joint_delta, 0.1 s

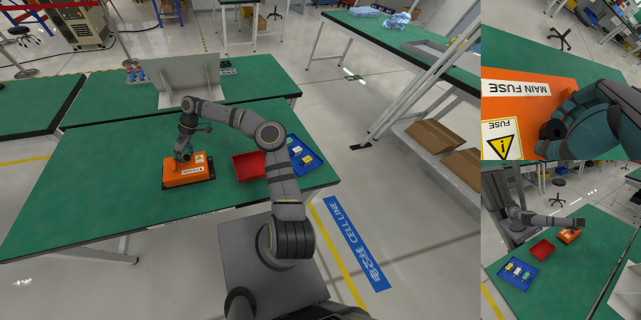R joints 14 68 75 67 -27 81 -85, 458 262 78, 0 0 -100, -63 78 0, 27, tips 16 19 105, 18 58 105, 3 59 105. Torso joints 460. Base. Head -14 54. Camera 10 141 622, 57 -14 -81, -24 -97 0

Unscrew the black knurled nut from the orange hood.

R587445502640509328671506t498495500i500505500m500505500 B500500500 E500500
